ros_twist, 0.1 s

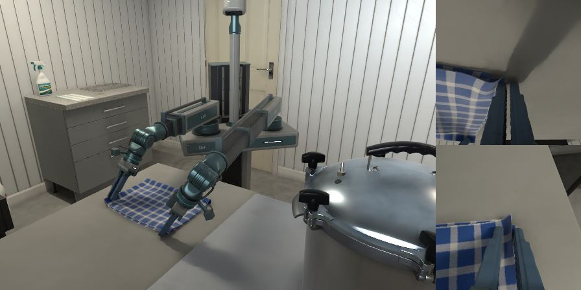R 483 -592 29, 31 -53 -79, -86 -51 0, 14. L 723 -417 17, -21 -50 -84, 92 -40 1, 4. Camera 1536 -403 597, -92 18 -35, 20 98 -1

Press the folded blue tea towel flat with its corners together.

right_twist: {linear: {x: 0.097, y: -0.091, z: 0.035}, angular: {x: -0.18, y: -0.15, z: 0.00}}
right_gripper: {position: 0.014}
left_twist: {linear: {x: 0.000, y: 0.000, z: 0.000}, angular: {x: 0.00, y: 0.00, z: 0.00}}
left_gripper: {position: 0.007}
